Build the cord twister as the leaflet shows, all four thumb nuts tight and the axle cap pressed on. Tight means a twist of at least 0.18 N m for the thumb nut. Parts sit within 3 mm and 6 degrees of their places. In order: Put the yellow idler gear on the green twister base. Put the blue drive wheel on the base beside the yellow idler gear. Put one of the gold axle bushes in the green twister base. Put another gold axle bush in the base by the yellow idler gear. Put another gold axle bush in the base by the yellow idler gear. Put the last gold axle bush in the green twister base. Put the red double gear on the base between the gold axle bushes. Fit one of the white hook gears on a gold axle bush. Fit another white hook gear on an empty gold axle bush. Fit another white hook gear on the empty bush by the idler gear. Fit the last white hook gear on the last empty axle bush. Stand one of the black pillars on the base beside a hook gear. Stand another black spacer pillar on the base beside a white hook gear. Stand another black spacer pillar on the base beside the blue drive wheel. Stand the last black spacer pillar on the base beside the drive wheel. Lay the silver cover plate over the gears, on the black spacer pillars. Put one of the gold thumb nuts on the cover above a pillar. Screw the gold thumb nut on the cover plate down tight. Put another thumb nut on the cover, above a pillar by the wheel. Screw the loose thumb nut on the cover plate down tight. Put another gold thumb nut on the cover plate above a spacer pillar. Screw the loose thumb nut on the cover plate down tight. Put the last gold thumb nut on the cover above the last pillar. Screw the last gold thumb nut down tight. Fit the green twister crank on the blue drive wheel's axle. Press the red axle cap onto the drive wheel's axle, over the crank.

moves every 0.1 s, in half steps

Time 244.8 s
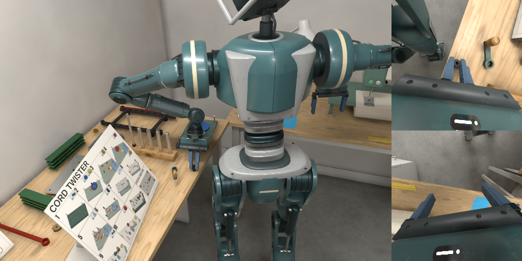C532 R628679553500600500400500497110e682599505 L485709509491591459402500522014e425623522

L500500500500500500497
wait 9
L501494501
L501486504
L504476510e497486508
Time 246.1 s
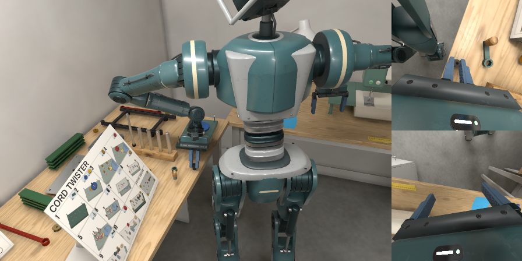C532 R628679553500600500400500497110e682599505 L485707509491591459402501522013e424623522

L506468516500504500500
L509462527500514500500
L511460539500524500500
L512466543500530500500
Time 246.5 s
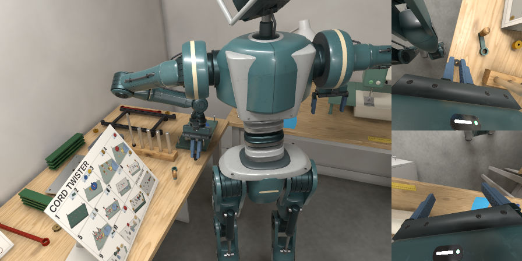C532 R628679553500600500400500497110e682599505 L488699516486591461406501534013e426620527

L512474546500534500500
L511478544500534500500
L512480543500534500500
L511482542500532500500
